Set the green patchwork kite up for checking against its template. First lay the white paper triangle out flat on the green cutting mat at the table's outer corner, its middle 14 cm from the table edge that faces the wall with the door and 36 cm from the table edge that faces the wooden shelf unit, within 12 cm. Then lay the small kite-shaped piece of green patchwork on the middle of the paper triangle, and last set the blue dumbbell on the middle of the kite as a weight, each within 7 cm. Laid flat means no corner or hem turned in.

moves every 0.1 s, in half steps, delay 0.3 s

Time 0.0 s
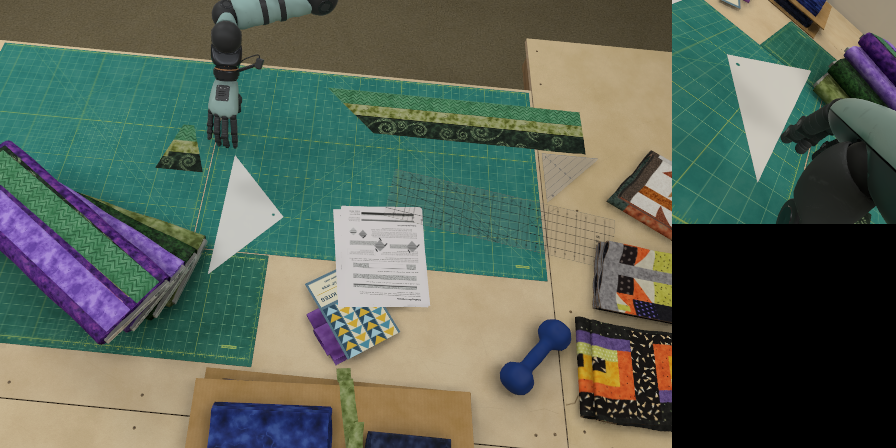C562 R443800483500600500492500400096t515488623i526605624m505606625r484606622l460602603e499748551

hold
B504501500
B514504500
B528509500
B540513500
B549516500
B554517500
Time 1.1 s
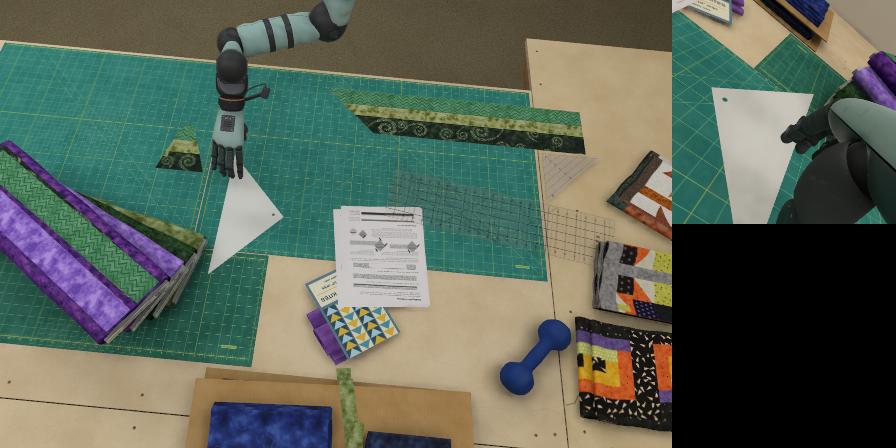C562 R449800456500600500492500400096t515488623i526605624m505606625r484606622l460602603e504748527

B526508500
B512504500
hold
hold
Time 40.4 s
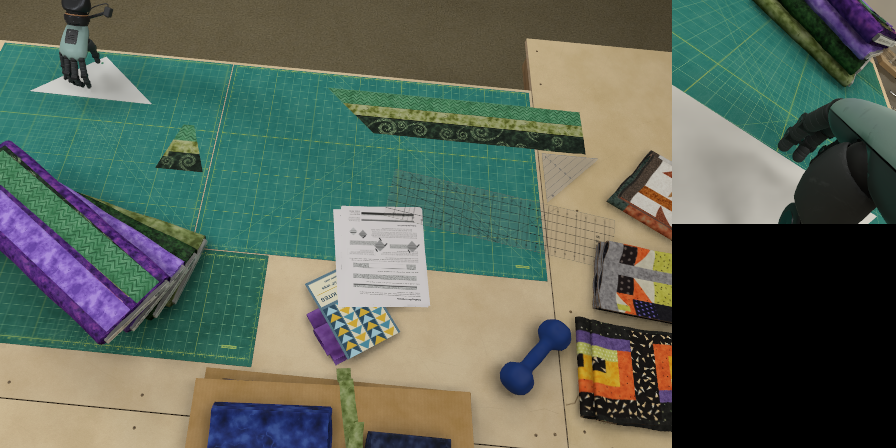C562 R333810537499600499484499401081t515499625i525595625m505595626r485595622l462593608e400743578

hold
R509498491t500502500i500496500m500497500r500496500l501496501
R519496481t500506500i499492500m500494500r501493500l501493502
R527494474500498500500t500509500i499490500m500491500r501490500l502491501
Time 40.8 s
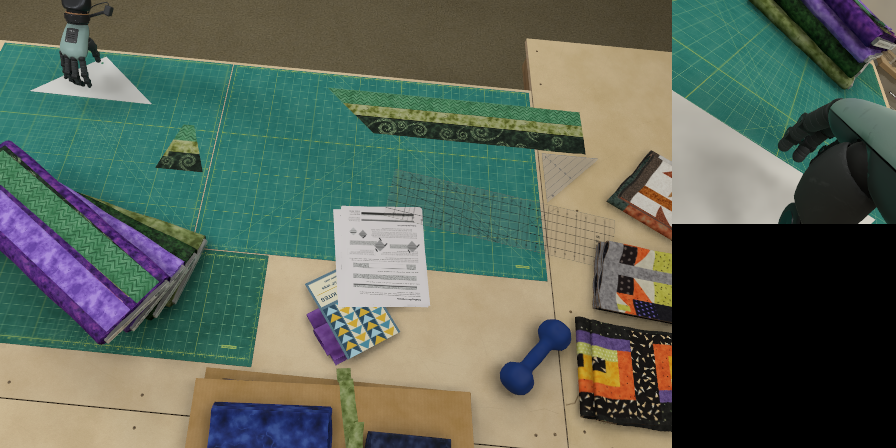C562 R334809536500600499484499401081t515499625i525595625m505595626r485595622l462593608e400743578

R529494474t500510500i499489500m500489500r501490500l502493500
R533494472t500510500i499495500m500489500r501494500l501494499
R536492470t500508500i500495500m500495500r500495500l500499499
R538492464t500502500i500496500m500496500r500496500l500499500
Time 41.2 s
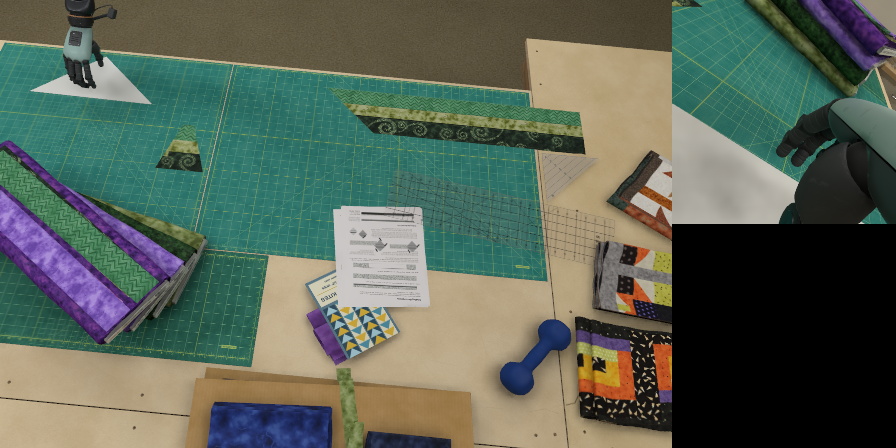C562 R339808532500600499485499401065t515506625i524586625m505587626r486586622l465582611e404744576

R540492461500498500500t500503500
R547494460m500497499r500498500l500499500
R548494459497498499500t501510499i500495500m500497499
R550496458t500501500i500499500m500501500
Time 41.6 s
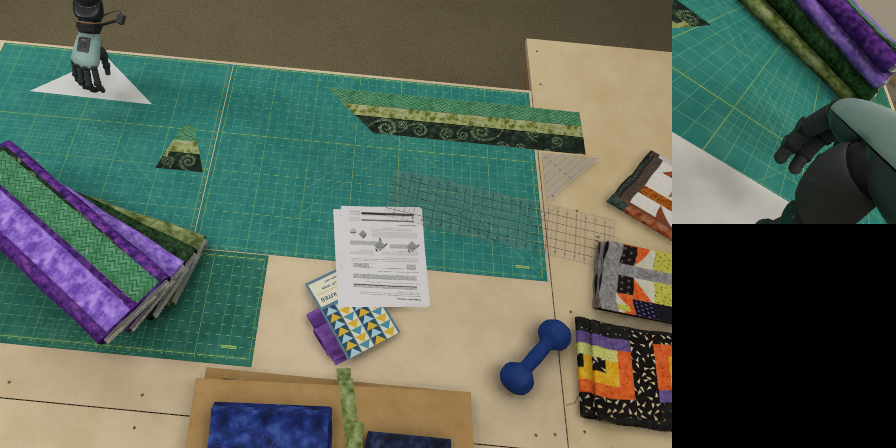C562 R347806524500600499485499401050t515514625i523579625m505579626r486579622l465579610e410747574

R549496456500498500500i500501500m500501500
R555498453
R557498454500498500500
R558500456
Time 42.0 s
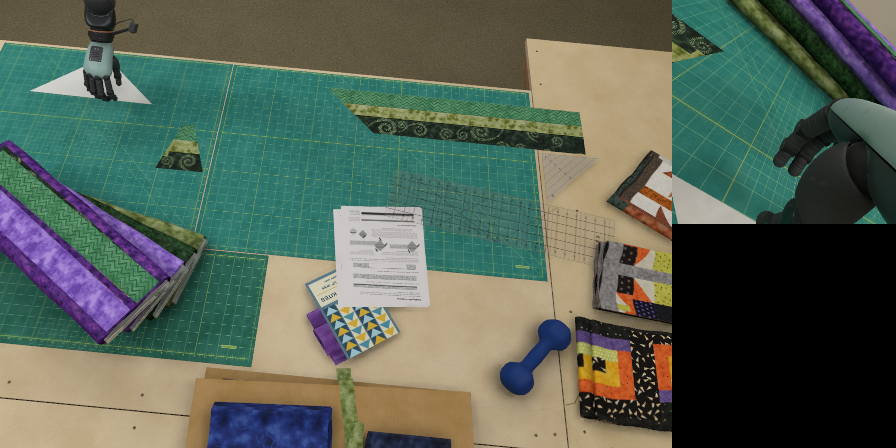C562 R357805515500600499487498401043t515519624i523576625m505577625r486578622l465578609e419749572

R557500454
R559502453497498499500
R561502452
R562504454500498500500
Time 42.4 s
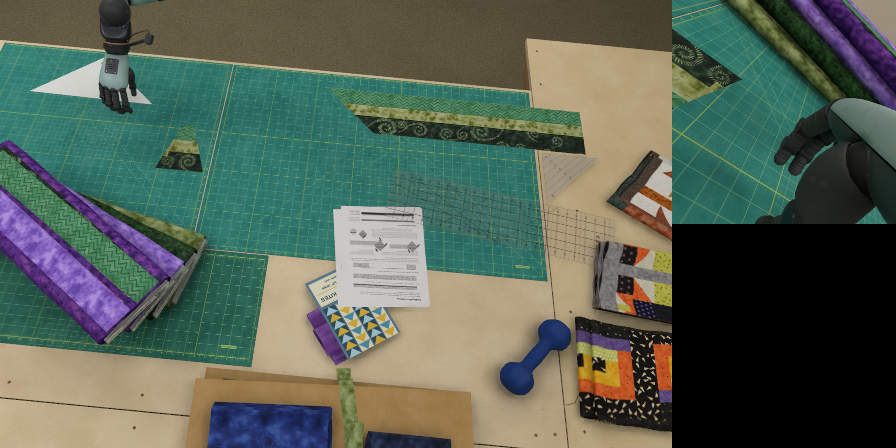C562 R370804504500600499488499401046t515516625i523578625m505577625r486578622l465578609e428750571

R560506455500498500500
R557504457498498501500
R554506461
R549506463
